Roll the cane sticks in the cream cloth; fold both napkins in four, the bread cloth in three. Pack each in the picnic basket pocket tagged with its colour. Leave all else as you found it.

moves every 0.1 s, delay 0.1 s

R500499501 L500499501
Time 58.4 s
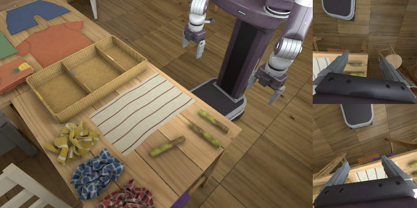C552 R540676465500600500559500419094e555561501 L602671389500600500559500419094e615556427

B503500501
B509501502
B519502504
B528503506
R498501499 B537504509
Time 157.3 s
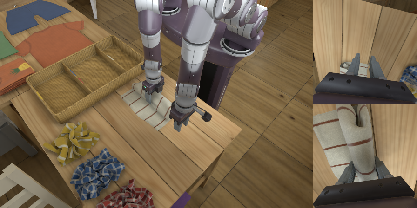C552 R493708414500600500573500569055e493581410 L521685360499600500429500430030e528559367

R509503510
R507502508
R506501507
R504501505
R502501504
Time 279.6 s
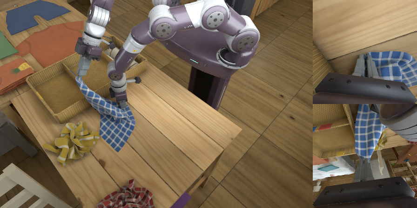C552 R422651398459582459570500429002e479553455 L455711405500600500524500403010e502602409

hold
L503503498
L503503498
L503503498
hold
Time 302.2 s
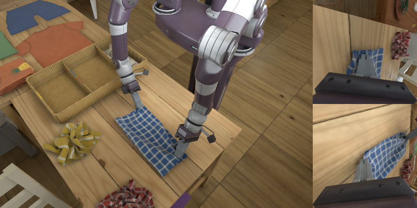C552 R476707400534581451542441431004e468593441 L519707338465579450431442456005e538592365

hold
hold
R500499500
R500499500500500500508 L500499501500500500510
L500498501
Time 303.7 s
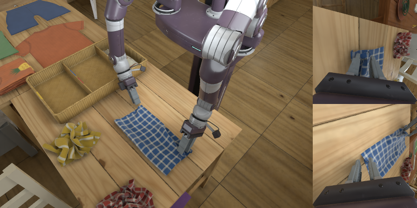C552 R473704405534581451542441431024e465591444 L524706343465579450431442456030e541591366

R497477505500499500506 L509478509
R498473504 L509473509
R498473505500500500500 L509474508
R498478504 L507478507
R499484503 L505484505
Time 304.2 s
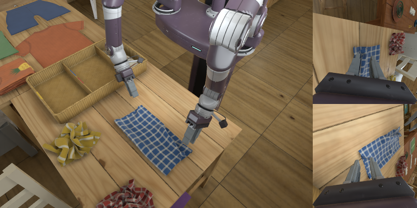C552 R470693407534581451542441431030e465580448 L529695348465579450431442456030e544580368

R500491502 L502491502e501493499
R500497501 L501497501
hold
hold
R499498503500500501500 L500499500500498500500
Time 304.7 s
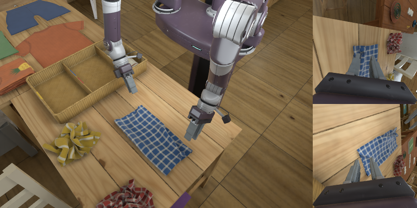C552 R470689408534581452542441431030e465576449 L530691349465580451431442456030e545576368

R498496505501499502500 L499500499501496500500
R495495507502499502500 L498501498504493500500
R492493510503499503500 L498501497507491500500
R490492513504499504500 L498502496509489501500
R489491514505498505500 L498502495510487502500
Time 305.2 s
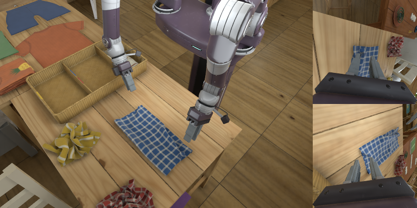C552 R467687411532583454545444430030e465573450 L529691348469582452436445447030e543575369

R488490515505498506500 L497502494511487503500
R488491515505498506500 L497502495511487502500
R488491515505498505500 L497502495511486502500
R487490515505498505500 L496502495511486501500
R487490515505498505500 L496502495510486501500
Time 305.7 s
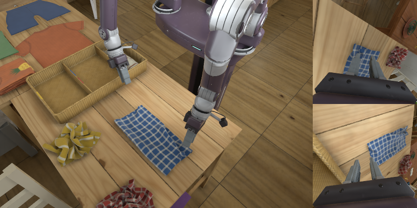C552 R461682418525589462552455428030e465565454 L527693345476589462454455423030e542572368

R488491515505498505500 L497502496510486501500
R488491515505498506500 L497502496510485500500
R487490516505498506500 L496501495509485500500
R488490516505498505500 L496502495508486500500
R488492516506498504500 L496502495508486500500
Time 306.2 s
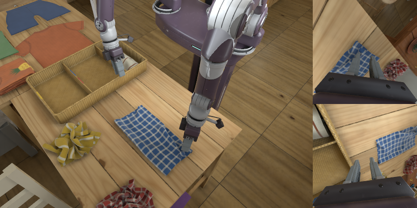C552 R453677426516594470559467426030e465558457 L525694342484595474479471407030e540571366

R488493515506498504500 L496503496508485500500
R489494515505498504500 L496504495507484501500
R489495515505498504500 L496505496506484501500
R490496514505498503500 L496505496505484500500
R490496514505498502500 L495506496505484500500
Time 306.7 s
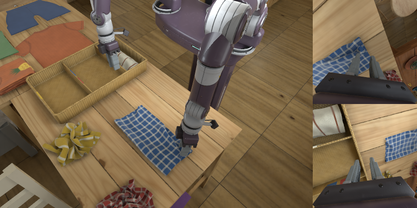C552 R447674434510597479564478426030e464553459 L523697339489598483507484402030e539573363

R489495515505499502500 L495506496505484500500
R488495515505499503500 L496506496505483500500
R489496515505498503500 L496506497505483499500e496509498
R490496515506498503500 L496506496505483499500
R489495515506499503500 L496506497505484499500
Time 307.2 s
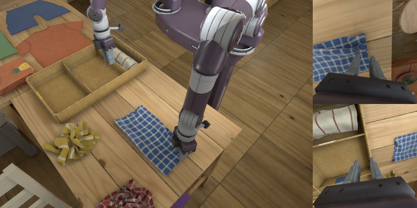C552 R440671441506599488567487427030e461551461 L520701337494599490537493407030e536577361

R489495515505499503500 L496505496504483499500
R489495515505498502500 L496505497504484498500
R490495514505498502500 L496505497504485498500
R492496512504499502500 L497504498503487498500
R495497508503499502500 L498503498502491499500
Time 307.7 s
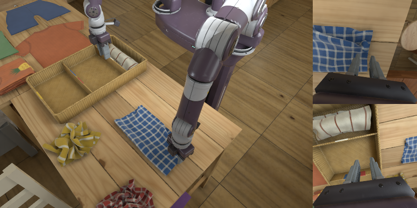C552 R434669448502600497569497428030e460549462 L517704334499600498563499422030e534582359

R497498505 L499501499501495500500
R499499503
L500499501500499500500
hold
hold
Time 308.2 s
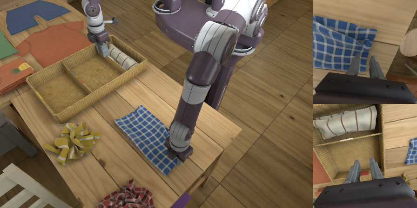C552 R432669451500600500570500429030e459548463 L517705334500600500570500429030e534584358

L501502500
L501505500
L501509500
L501510500
L501509501
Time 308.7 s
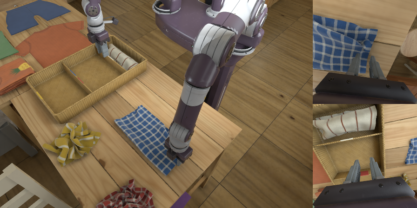C552 R432669451500600500570500429030e460548463 L517707334500600500570500429030e533586358

L501507501
L501505501
L501503501
L501502501
L501503500
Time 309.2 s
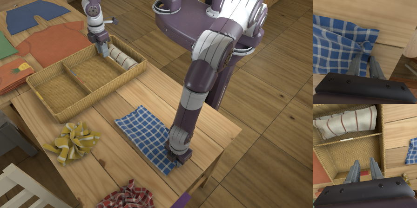C552 R432669451500600500570500429030e460548463 L517711334500600500570500429029e533590357

hold
hold
L500503501
L500503501500500500493
L500503502
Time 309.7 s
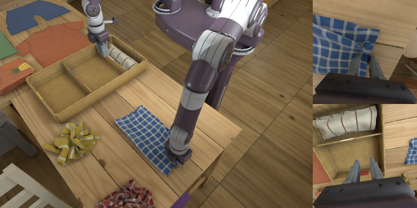C552 R432669451500600500570500429030e459548463 L517711334500600500570500429029e533590357

L499503502500500500495
L499503503
L499503503499500499493
L499503503
L499503504500500500496
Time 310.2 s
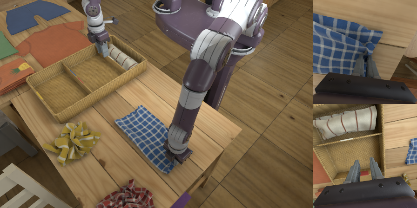C552 R432669451500600500570500429030e459548463 L515711334500600500570500429013e532590358

hold
L500503503500500500495
L500503504
L500503504
L500503504
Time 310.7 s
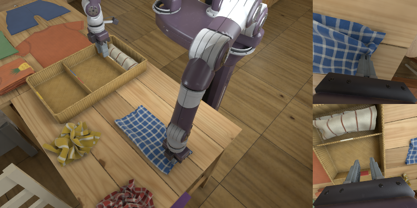C552 R432669451500600500570500429030e459548463 L515711335500600499570500429002e531590358

L500503503
hold
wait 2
L500502502
L500500503
L500497503
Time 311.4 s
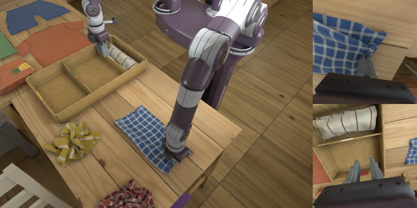C552 R432669451500600500570500429030e459548463 L514711336500600499570500429002e531590359

L500493503
L500488503500500501500
L499486502
L499486503
L498486503499500500500
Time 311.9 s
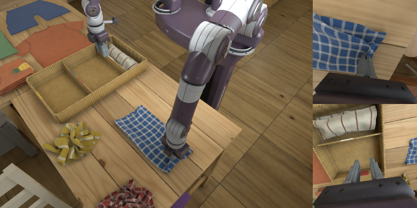C552 R432668451500600500570500429030e460548463 L513706337499600499570500429002e531585360

L497485505498500501500
L496483506498500501500
L496482507498500500500
L496481508498500500500
L496482507498500501500
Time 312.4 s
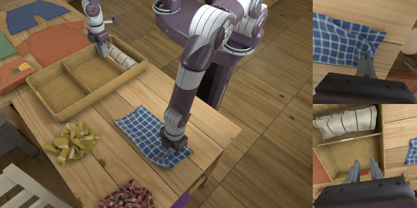C552 R432669451500600500570500429030e460548463 L511698340498600495570498429002e531577364

L496485506498500501500
L497489504
L499493503499500500500
hold
hold
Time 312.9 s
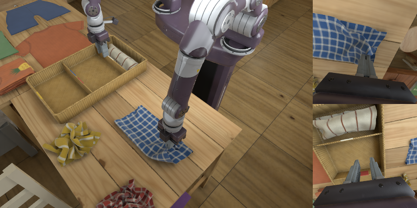C552 R432669451500600500570500429030e459548463 L510692342497600493570497429002e530571368

L500499500
hold
hold
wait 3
L503500501
L505502501501500500500
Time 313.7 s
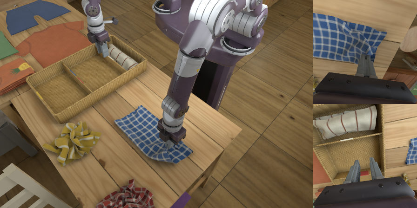C552 R432669451500600500570500429030e460548463 L509692342497600493570497429002e530571368

L508505501502500499500
L512508502503500499500
L514510502503500499500
L514511502503500499500
L513511501503500499500
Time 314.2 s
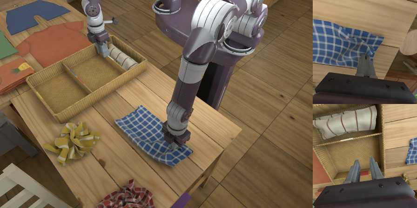C552 R432669451500600500570500429030e459548463 L514696343499600497570499429002e532573365

L512512501502500499500
L510512500
L508513499
L506511498
L504509497
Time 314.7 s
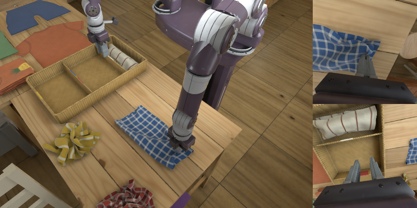C552 R432669451500600500570500429030e460548463 L520703342500600500570500429002e533579362

L500507495
L498507493
L496505493
L495504493
L495503492
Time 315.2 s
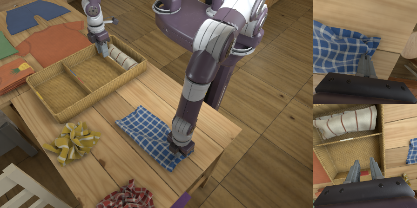C552 R432669451500600500570500429030e460548463 L519707339500600500570500429002e533584360

L494503492
L494502493
L495501495
L497500496
L499500498
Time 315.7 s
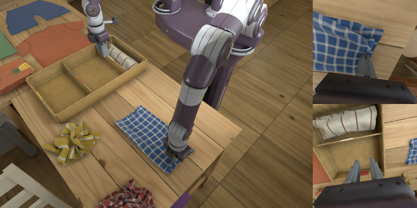C552 R432669451500600500570500429030e460548463 L516708335500600500570500429002e532587358

L500500499
hold
hold
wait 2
L501499500501500500515
L502499500501500501520
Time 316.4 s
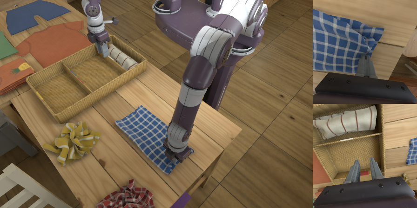C552 R432669451500600500570500429030e460548463 L515709335500600500570500428002e532587358

L502500500501500502500
L503500500502500502514
L504500500502500502500
L503500500
L503502501501500501500
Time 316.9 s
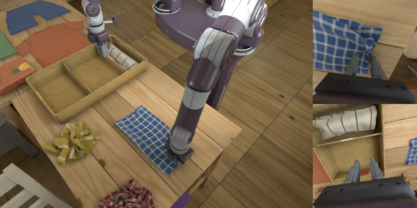C552 R432669451500600500570500429030e460548463 L517709334497600503570504429036e534588357

L503504502
L502505502
L501504501
L501503501
L501503501
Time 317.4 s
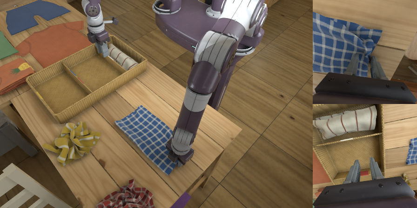C552 R432669451500600500570500429030e460548463 L517711335497600504570505429036e535590356

hold
hold
hold
L500503502501500501494
hold
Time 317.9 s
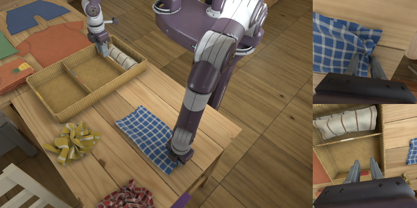C552 R432669451500600500570500429030e459548463 L517711335497600503570504429036e534590356

L499503503501500501493
L498502504501500501500
L497502504502500501494
L497502505
L497502504501500502494
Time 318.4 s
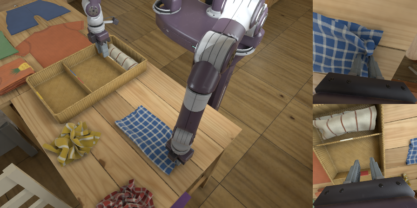C552 R432668451500600500570500429030e459548463 L517711335496600504570506429022e534590356

L497502504
L498503504501500501496
L498503504502500501500
L498503503502500502495
L498503503
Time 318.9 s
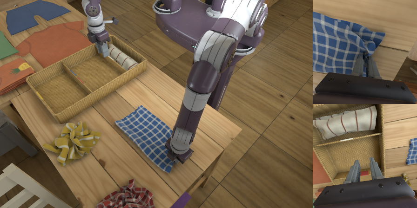C552 R432668451500600500570500429030e459548463 L516711336495600505570507429012e534590357

L498503504501500501496
L497503504501500501500
L498503504501500501500
L499503504502500501500
hold
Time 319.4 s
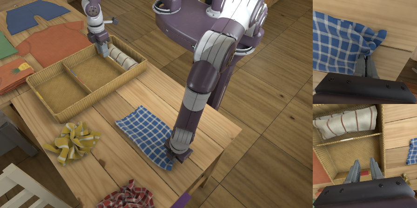C552 R432669451500600500570500429030e459548463 L514711337493600506570510429008e534590357

L500503503501500501500
hold
hold
hold
hold
L500501503
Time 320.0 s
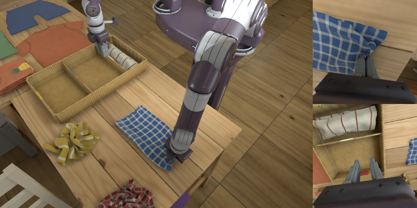C552 R432669451500600500570500429030e459548463 L514711337492599507570511429008e535590357

L500499504
L500496503500500500500
L500492502
L499488502499500500495
L499487503
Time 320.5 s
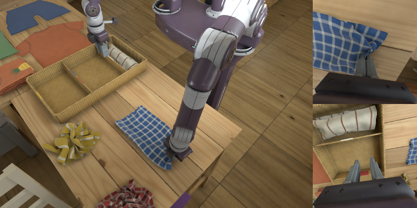C552 R432669451500600500570500429030e460548463 L514709338492599507570511429006e534588357

L499486503498500500500
L498485503
L497483505498500500500
L496482507497500500500
L494480508497500500500
